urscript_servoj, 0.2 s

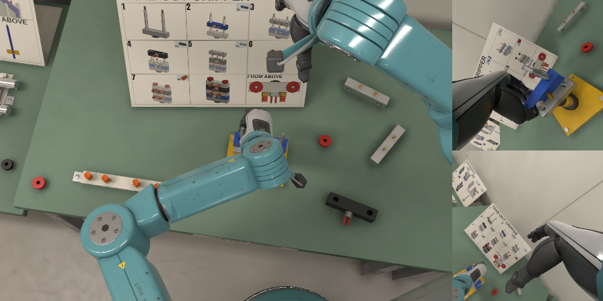R joints 118 -5 -53 60 55 -113 52, 527 15 1328, 0 0 -100, 100 0 0, 96, tips 15 -12 123, 21 106 124, 4 106 125. L joints 76 24 -79 108 32 -91 52, 516 69 960, 11 27 -96, -94 35 -1, 20, tips 16 -29 124, 22 -64 125, 4 -64 125. Torso joints 317. Base. Camera 174 193 1960, 31 -7 -95, -20 -98 1
servoj([2.0596, -0.0789, -0.9193, 1.0524, 0.9562, -1.9648, 0.9110]) # right
rq_move(0) # right
set_thumb([0.015, -0.012, 0.123]) # right
set_index([0.021, 0.106, 0.124]) # right
set_middle([0.004, 0.106, 0.125]) # right
servoj([1.3245, 0.4181, -1.3752, 1.8911, 0.5658, -1.5809, 0.9078]) # left
rq_move(202) # left
set_thumb([0.016, -0.029, 0.124]) # left
set_index([0.022, -0.064, 0.125]) # left
set_middle([0.004, -0.064, 0.125]) # left
set_torso([0.317])
set_base([0.000, 0.000, 0.0000])

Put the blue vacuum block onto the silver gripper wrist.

servoj([2.0596, -0.0787, -0.9191, 1.0536, 0.9564, -1.9654, 0.9117]) # right
servoj([1.2795, 0.4211, -1.4004, 1.8748, 0.5144, -1.5404, 0.9208]) # left
rq_move(241) # left
set_thumb([0.018, -0.054, 0.115]) # left
set_index([0.020, -0.048, 0.119]) # left
set_middle([0.004, -0.055, 0.122]) # left
